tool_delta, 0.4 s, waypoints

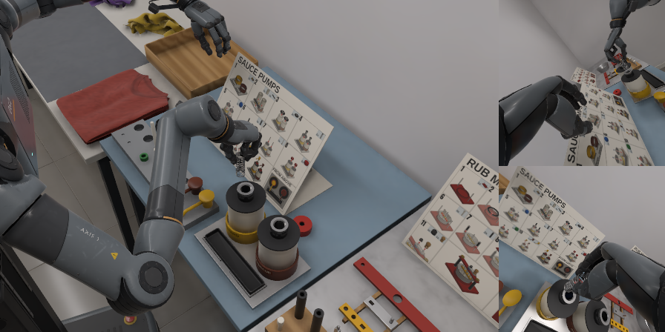R -25 832 797, 0 100 0, 82 0 57, 14, tips 16 29 124, 25 60 125, 6 60 124, -14 43 57. L -97 764 1135, 28 93 -24, -71 37 60, 34, tips 16 -21 124, 26 -72 125, 6 -72 125, -13 -40 66. Base. Camera 1967, 0 74 68, 100 0 0

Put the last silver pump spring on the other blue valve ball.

R476498525500500500486t502515496i499491497m500495498r500500500 L500500500t500501500i500499500m500500500r500500500 B500500500
